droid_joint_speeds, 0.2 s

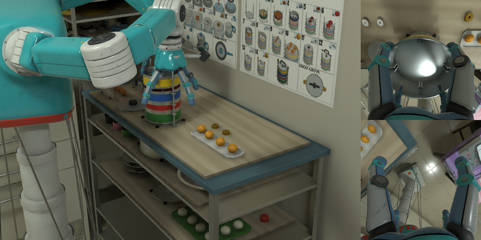R joints 68 83 -50 123 -77 97 33, 366 -333 289, 0 0 -100, -92 -40 0, 126, tips 0 -83 117, 83 0 117, 0 83 117, -83 0 117. L joints 94 48 -93 100 -82 73 39, 456 157 186, 0 2 -100, 87 -49 0, 126, tips 0 70 123, 71 0 122, 0 -70 123, -68 0 123. Torso joints 510. Base. Camera 63 -1543 750, 24 89 -39, 96 -27 -2

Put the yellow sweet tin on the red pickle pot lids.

[0.01, -0.01, 0.00, 0.00, 0.00, 0.01, 0.00, 0.00, 0.000, 0.000, 0.000, 0.000, 0.000, 0.000, 0.000, 0.000, 0.000, 0.000, 0.000, 0.000, -0.08, -0.04, -0.04, -0.02, -0.08, -0.07, 0.01, 0.12, 0.000, 0.000, 0.000, 0.000, 0.000, 0.000, 0.000, 0.000, 0.000, 0.000, 0.000, 0.000, -0.001, 0.000, 0.000, 0.00]
